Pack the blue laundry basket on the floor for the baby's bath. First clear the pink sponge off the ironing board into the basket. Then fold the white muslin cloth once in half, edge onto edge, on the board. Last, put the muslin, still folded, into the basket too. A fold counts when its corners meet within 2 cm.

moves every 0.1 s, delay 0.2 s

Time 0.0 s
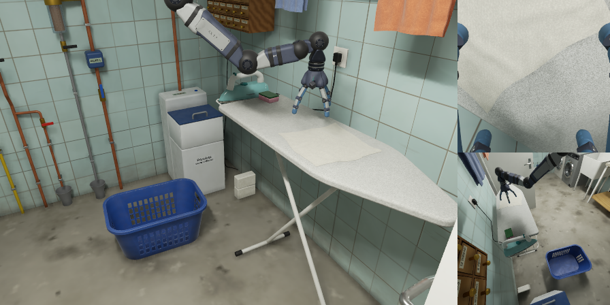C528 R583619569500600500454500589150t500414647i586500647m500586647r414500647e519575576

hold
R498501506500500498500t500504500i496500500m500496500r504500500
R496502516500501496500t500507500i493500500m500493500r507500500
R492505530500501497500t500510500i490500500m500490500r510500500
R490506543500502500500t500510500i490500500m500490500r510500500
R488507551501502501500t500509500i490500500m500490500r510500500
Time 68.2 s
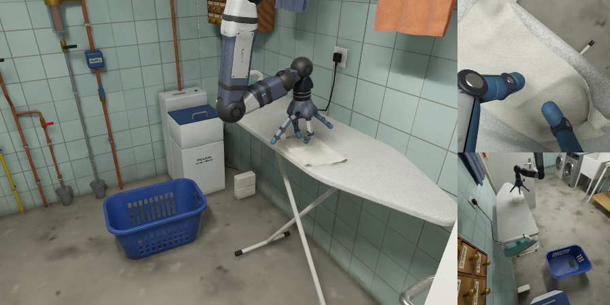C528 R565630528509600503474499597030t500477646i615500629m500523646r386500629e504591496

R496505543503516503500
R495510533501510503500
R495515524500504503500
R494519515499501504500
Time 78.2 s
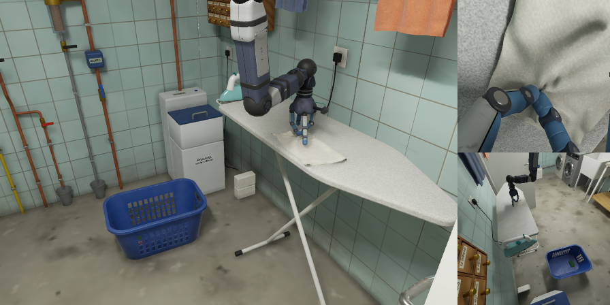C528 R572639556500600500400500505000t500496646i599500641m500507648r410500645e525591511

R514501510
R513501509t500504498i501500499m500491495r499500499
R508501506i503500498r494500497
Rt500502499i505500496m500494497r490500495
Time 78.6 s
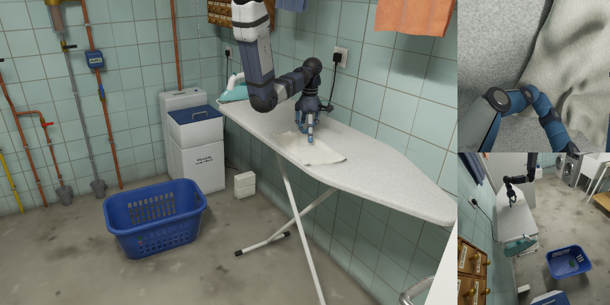C528 R578639560500600500400500505000t500496647i599500641m500507648r410500645e530590515

Ri505500496m500495497r487500493
Rt500502498i505500496r489500493
Ri504500497r492500495
Rm500494497
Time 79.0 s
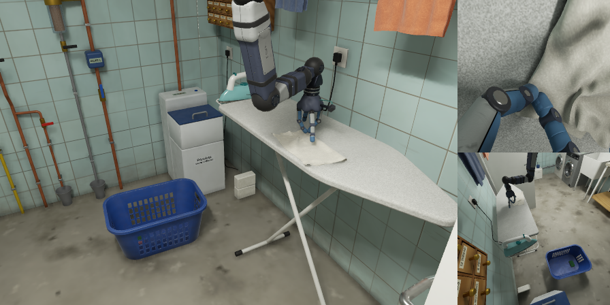C528 R579640561500600500400500505000t500495647i604500637m500508648r398500638e531590516

R499498500
R496492499501496499500t500496499i502500498m500501498r498500499
R492485497502492498500t500484501i506500496m500514500r495500496
R488486496502491498500t500477501i508500494m500522500r493500494
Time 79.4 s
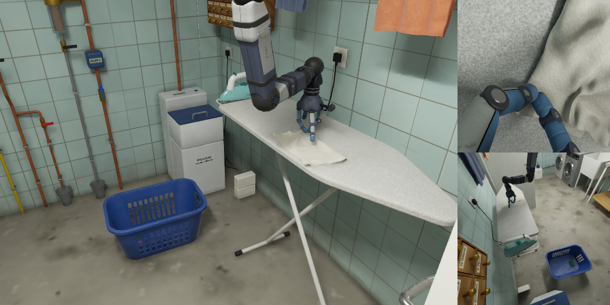C528 R579639561501600501400501504000t500495646i606500636m500507647r393500635e531590516

R486490496502492498500t500480500m500521500
R485495495501493498500m500513500
R485499494500493499500t500497500m500505500
R486501495500493500500
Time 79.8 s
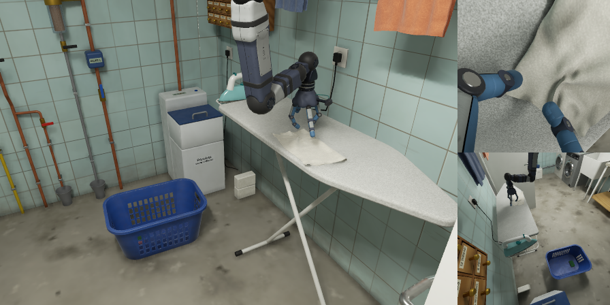C528 R573633559504600504401505490041t500471646i614500630m500528646r386500630e525591511

R486501496500494500500t500501500
R487503496500495500500
R489505496499496501500
R493508497499497501500
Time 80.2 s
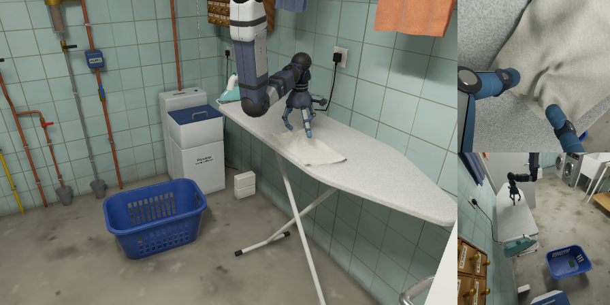C528 R568634557504600504402505482042t500471647i614500630m500529647r386500629e522592508

R497510499498499502500
R499511500498500502500
R500511501498500502500
R500511500
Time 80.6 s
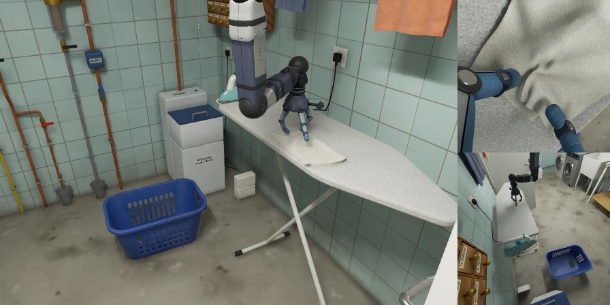C528 R565638556502600502402502479042t500471646i614500630m500529647r386500629e520592507

R500510500499500501500
hold
R500502500
hold
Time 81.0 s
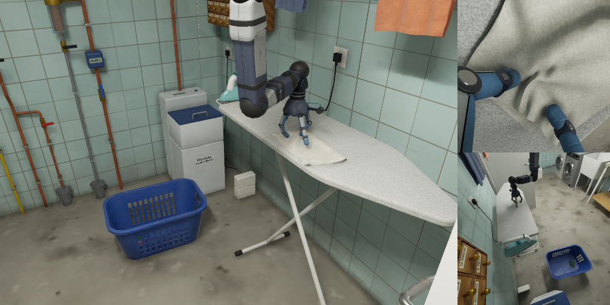C528 R565642556500600500402500479041t500471646i614500630m500529646r386500629e521592507

hold
R505500502t500497500m500502500
R509500504t500493500m500507500
R511500504t500490500m500511500
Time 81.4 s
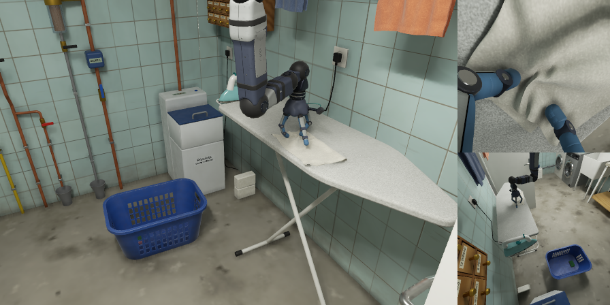C528 R565642556500600500402500479043t500471646i614500630m500530646r386500629e521592508

R510500504m500511500
R510500504t500496500m500509500
R510500504t500499500
R510501504t500501500m500501500
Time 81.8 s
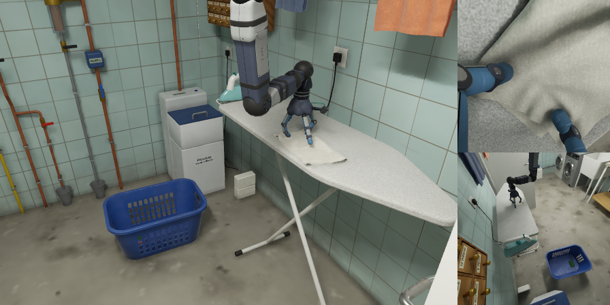C528 R569642558500600500402500479062t500462646i614500630m500540646r386500629e523591510

R510500505t500506499i499500501m500489498r502500502
R510500504t500511497i496500504m500480496r505500504
R509500504t500512496i492500506m500479494r506500505
R506500502t500508498i493500506m500487497r506500505
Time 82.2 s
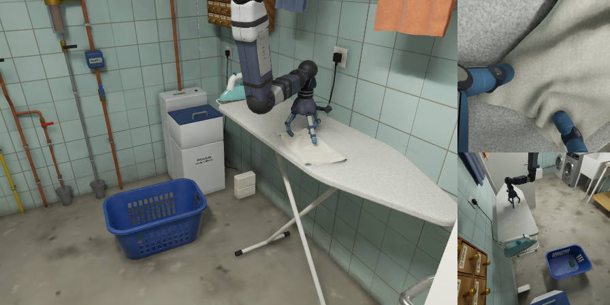C528 R573642560500600500402500479057t500465646i614500630m500538646r387500630e526591513

Rt500503500i494500505m500496500r506500505
Rt500489504i507500494m500514505r494500495
Rt500487503i506500495m500516504
Ri504500497m500513503
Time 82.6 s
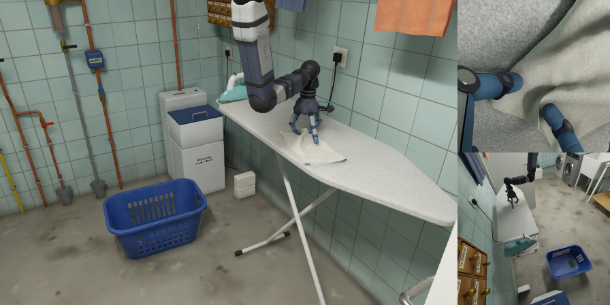C528 R576642560500600500402500479033t500474644i606500636m500523643r393500636e528590514

Ri504500496
Ri504500496
hold
R501500501i502500498m500502500
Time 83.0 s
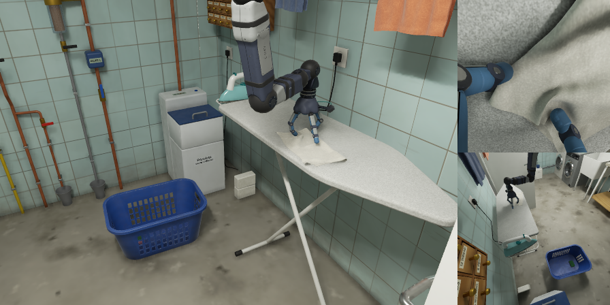C528 R576642560500600500402500479059t500462646i612500631m500537646r386500629e528590514

R504500501
R507500502
R507498502501500499500m500501500
R505494501
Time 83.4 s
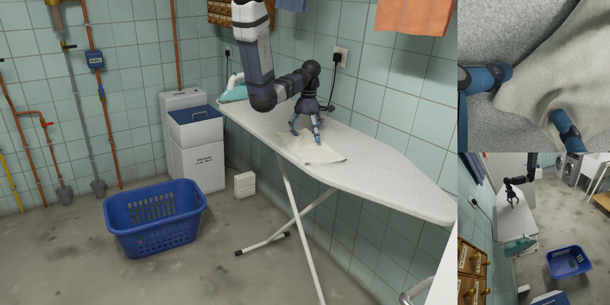C528 R577642561500600500402500479061t500462646i614500629m500539646r386500629e529590515

R501485499503500497500
R497478498504501495500m500499500
R490479493505507496500
R486482491505513497500
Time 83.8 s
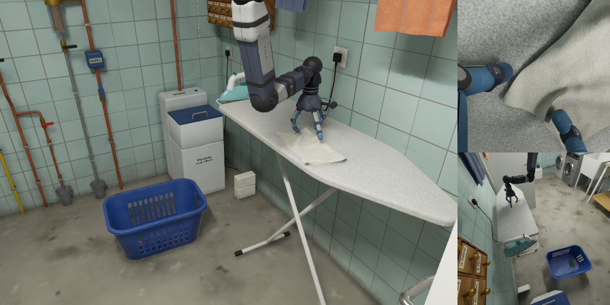C528 R578636561504600504402505479061t500462646i614500629m500539646r386500629e528590514

R482486488504517498500
R482488488504517499500
R489492492502511500500
hold
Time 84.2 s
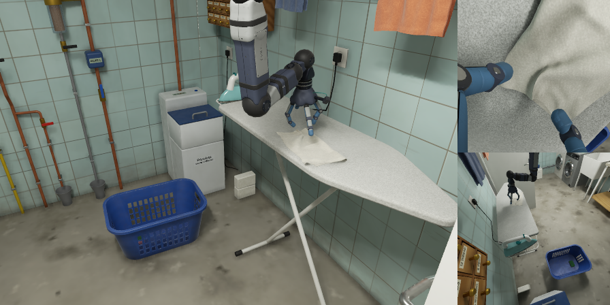C528 R571629556510599509400510502061t500462646i614500629m500539646r386500629e521592507

hold
hold
R503503483500508501500
R505505465500516501500
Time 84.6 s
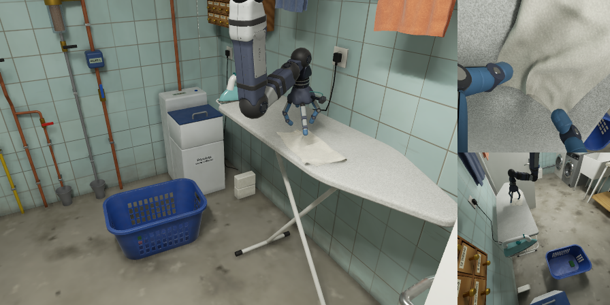C528 R570628556510599509401509505061t500462646i614500629m500539646r386500629e520592507

R506506457500519501500
R507505459499519501500
R508505459499519502500
R508505459499519502500
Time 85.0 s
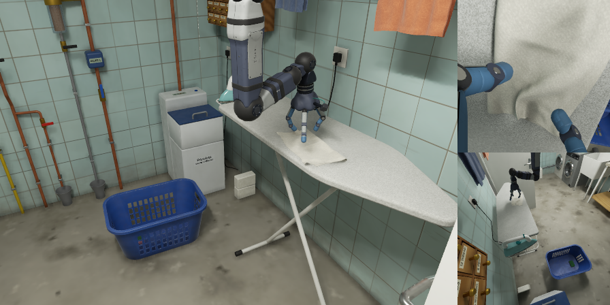C528 R573630540510599507405507530061t500462646i614500629m500538646r386500629e514592501

R507505459498519501500
R507505461498518501500
R506506469498513502500
R505507478498508502500
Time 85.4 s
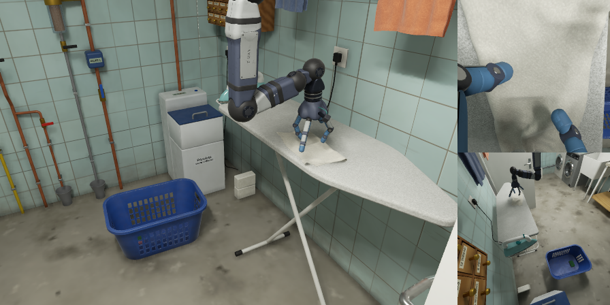C528 R576633523508600504417505555061t500462646i614500629m500538646r386500629e511592500

R503508485498504502500
R502509489499501502500
R502510492499500503500
R502512493499500504500
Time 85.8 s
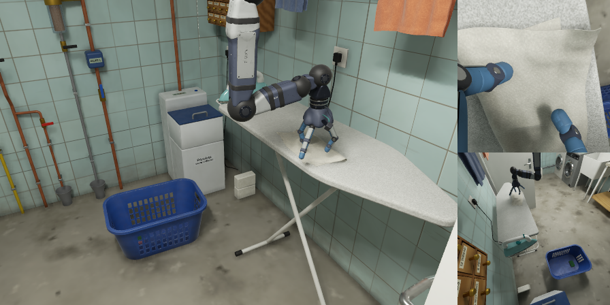C528 R577636515505600502421503561061t500462646i614500629m500538646r386500629e511592501

R502513495499500503500
R501512496499500502500
R500507498
R500502499
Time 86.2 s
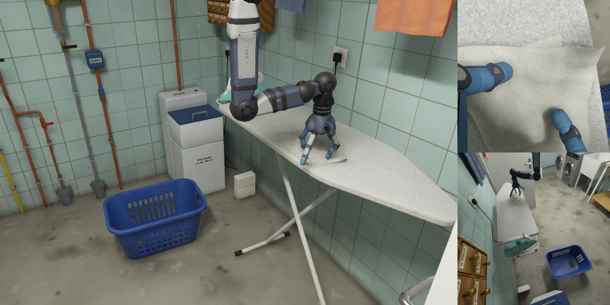C528 R578641513500600500421500561061t500462646i614500629m500538646r386500629e513592501

hold
hold
R504501501t500499501
R509500501
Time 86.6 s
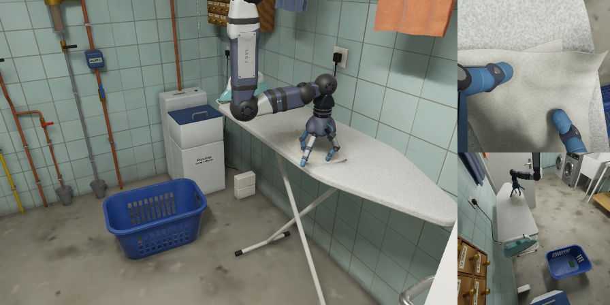C528 R578642512500600500421500561060t500462646i614500629m500539646r386500629e513592501

R512500502
R511501502
R510501502500500499500
R510501501
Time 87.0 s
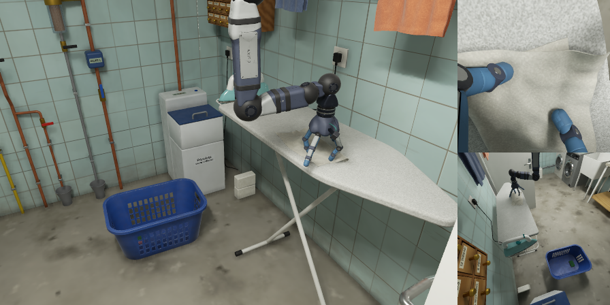C528 R582642513500600500421500561060t500462647i614500629m501539646r386500629e517592502

R511501501500500499500t500498500
R511500502500500498500
R508494501501500497500m498499501
R504488500501500497500
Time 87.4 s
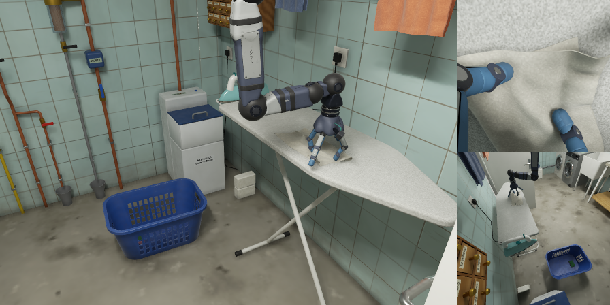C528 R586642514502600500421501561062t500461647i614500629m501539646r386500629e520592503

R498482498501501496500
R491480496501503495500t500501500
R480482491501508496500m501500499
R472486487501513497500
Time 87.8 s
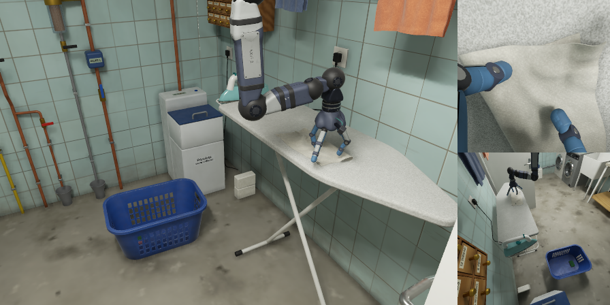C528 R585635513508600502422505563061t500461647i614500629m499538647r386500629e517592502

R466488484501516498500
R467489485501516498500
R479493490500510499500
hold
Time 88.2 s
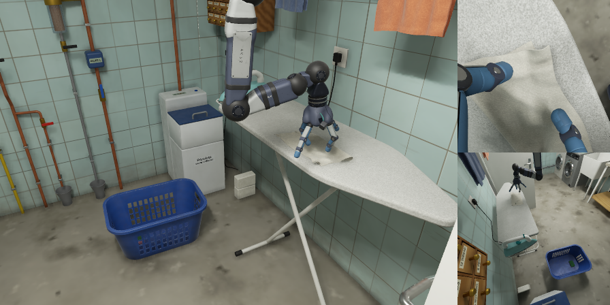C528 R574630508512599501435507576060t500462647i614500629m500538646r386500629e507592501

hold
R500500500
R501501501500499500500
R509505504500493501500
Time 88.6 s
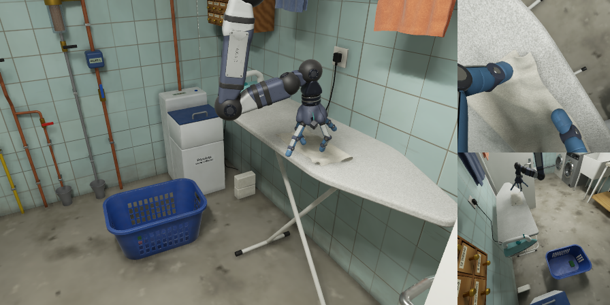C528 R571628506512599500440507580061t500462647i614500629m500538646r386500629e501591501

R517510508499486502500
R521512510498482502500
R519513510498483502500
R516513508499487503500
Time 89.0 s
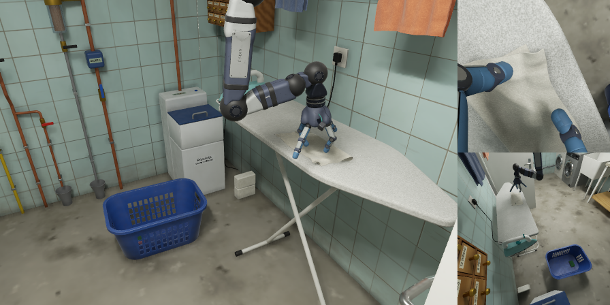C528 R575631508510599501430507571061t500462647i614500629m500538646r386500629e505591501

R511512506500492503500
R507512504500496503500
R505512503
R503512502499500502500
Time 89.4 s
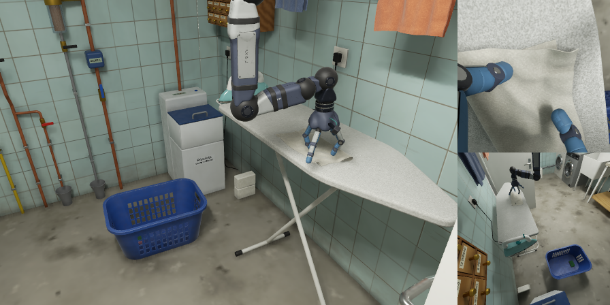C528 R581637511506600501418504558061t500462647i614500629m500538646r386500629e513592502

R503511501499500503500
R506507499500500502500
R508502498500500501500
R510500498500500501500
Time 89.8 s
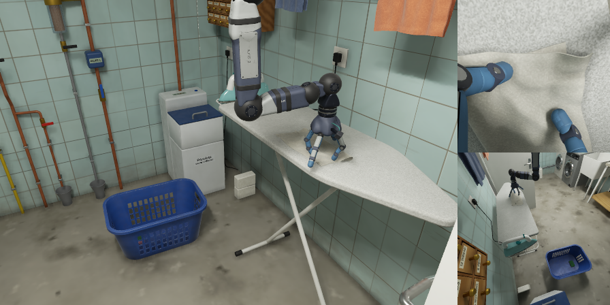C528 R583642512502600500418501557061t500462647i614500629m501539646r386500629e517592502

R511501498
R510500498t500499500m499499501
R510500498
R510501498
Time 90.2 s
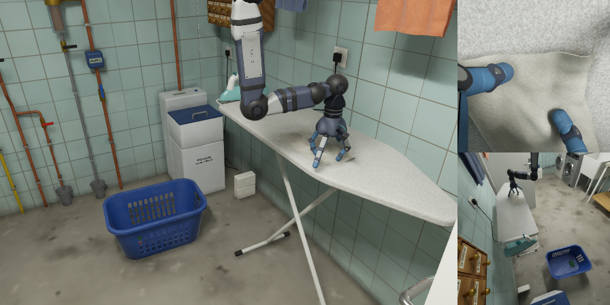C528 R587642511501600500418500557061t500463646i614500629m501539646r386500629e522592503

R509501498500500500500m499498500
R506501499m498497500
Rm498496499
hold
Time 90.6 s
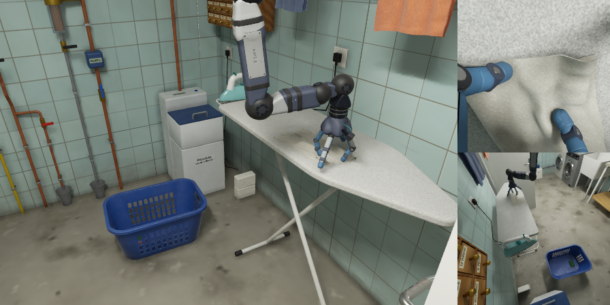C528 R591642510500600501418500557063t500461646i614500629m501540647r386500629e525592503

Rm498496499
hold
hold
hold
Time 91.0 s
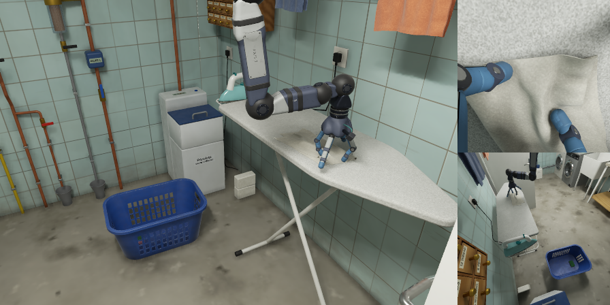C528 R591642511500600500418500557060t500461646i614500629m499538646r386500629e525592503

R500487500500500497500m500499500
R499475502500501494500
R492477511501503494500m501501500
R485485522502504497500
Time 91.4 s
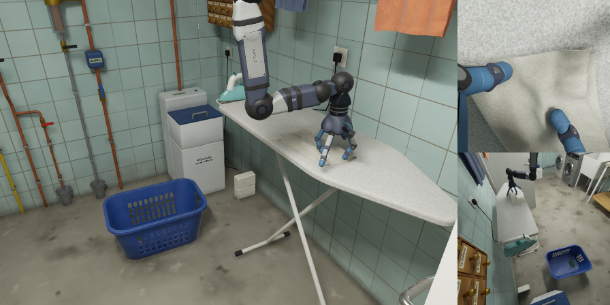C528 R591638511503600500418503557059t500461646i614500629m499537646r386500629e525592503

R478493533502508499500m501502500
R474498540502511500500
R471501543503512501500
R472501544503512502500
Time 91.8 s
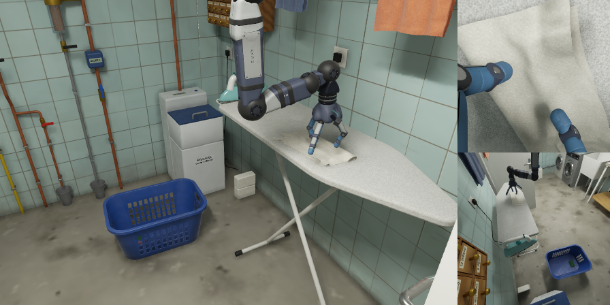C528 R584632521508600501424505565060t500461646i614500629m500538646r386500629e519592503

R472501544503512502500
R473501542503512502500
R476501535503510502500
R482502528502507502500
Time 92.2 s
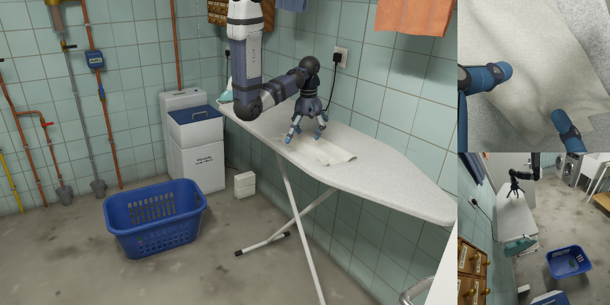C528 R570633542507600503438502579061t500461646i614500629m500538646r386500629e515592502

R489506519501504502500
R493510513500501503500
R496512507499500503500
R498513504498500503500
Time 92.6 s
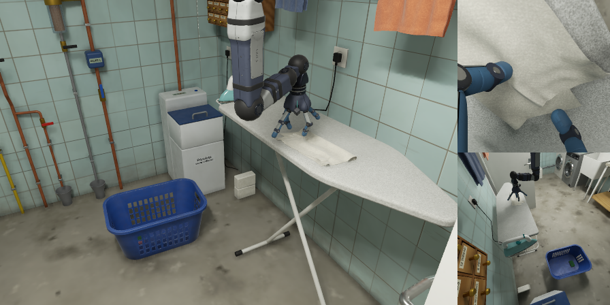C528 R565635551505600504444500583061t500461646i614500629m500538646r386500629e517592503

R499514502497500503500
R500514502498500503500
R500509501
hold
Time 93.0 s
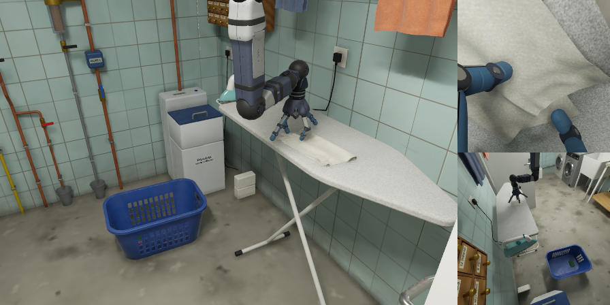C528 R564641552500600500444500583061t500461646i614500629m500538646r386500629e518592505

hold
R500489499502500498500t500501500m500499500
R500478499504499496500t500505500m500496500
R502479501503496496500t500508500m500492500
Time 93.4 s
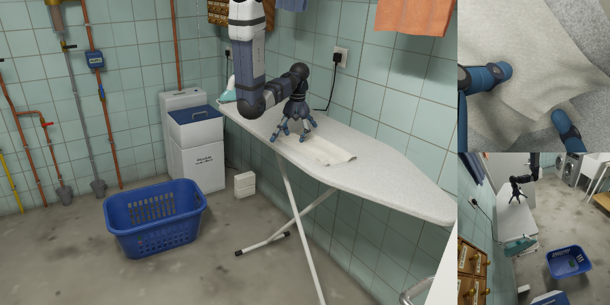C528 R564640552501600501444500583061t500461646i614500629m500538646r386500629e518592504

R505485505502491497500t500510500m500490500
R507491506501486498500t500511500m500489500
R506496505500483499500t500511500m500489500
R506500505499482499500t500511500m500489500
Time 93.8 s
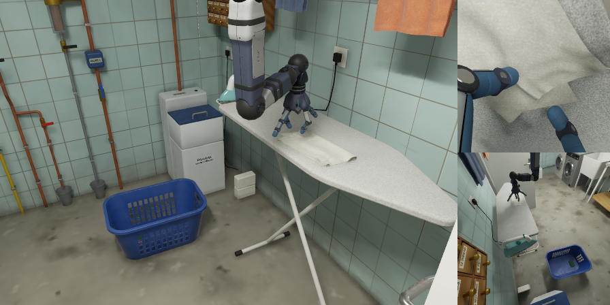C528 R566633554505600505434500575040t500472647i614500629m500529646r386500629e518592505

R506500505499481499500t500503499i499500501m500495499r501500501
R506500505499481499500t500508496i497500503m500488495r505500504
R506500505499482499500t500502500i501500500m500499500r500499500
R507500505499482499500t500499501m500501501r499500499
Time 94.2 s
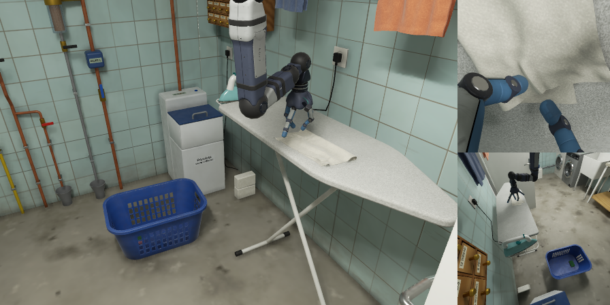C528 R568633555505600505418501557023t500481646i614500629m500520646r386500629e520592506

R507500505499481499500t500502499i498500502m500496498r501500501
R506500505499481499500t500500501i500500499m500500501r498500499
R506500505499482499500t500502500i501500499m500498500r499500499
R506501505498482500500t500505498i499500501m500493497r503500503
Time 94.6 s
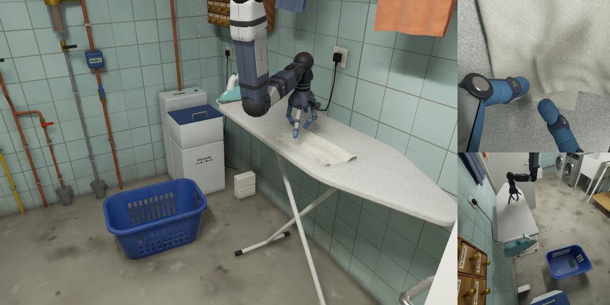C528 R571633558505600505404503529015t500484645i612500631m500515644r387500631e523592509

R505503504498483500500t500499501i503500497m500501502r499500499
R505506504499489501500t500502499i502500498m500498499r501500500
R504510503498495501500t500496502i503500497m500505503r498500498
R502513502498499502500i504500496r496500496
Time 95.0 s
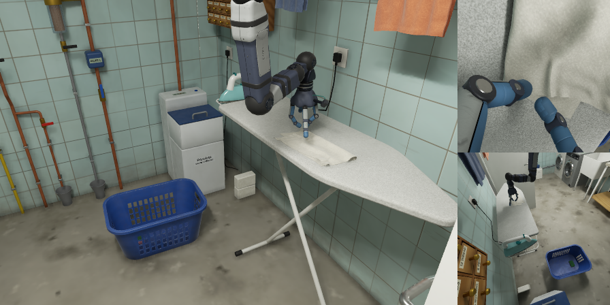C528 R573634559504600504400504507012t500486645i612500632m500514645r387500631e525591511

R500513500498500502500i504500496m500503502r496500496
R500513500498500502500i503500498r496500496
R500512500r498500498
R500508500i503500497
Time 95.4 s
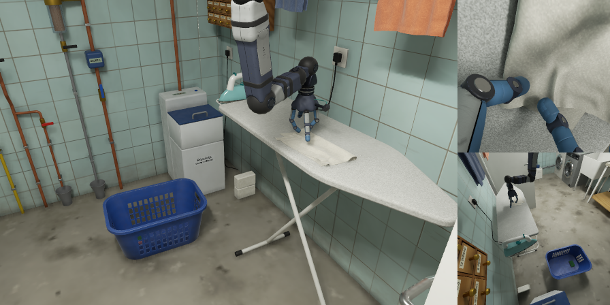C528 R574640560501600500400501505018t500483646i612500632m500517647r389500632e527591513

hold
Ri501500499
hold
R501501500r497500498
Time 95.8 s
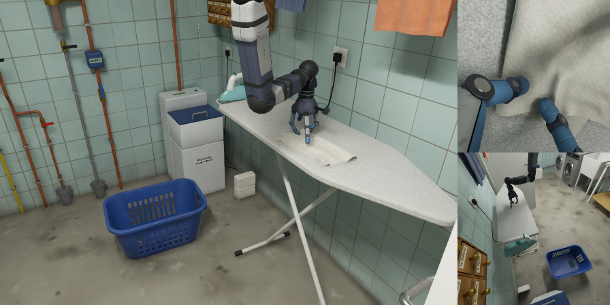C528 R574642560500600500400500505018t500483647i614500629m500517647r389500633e527591513

R503501502
R507501504r496500496
R509501506
R509501507m499500500
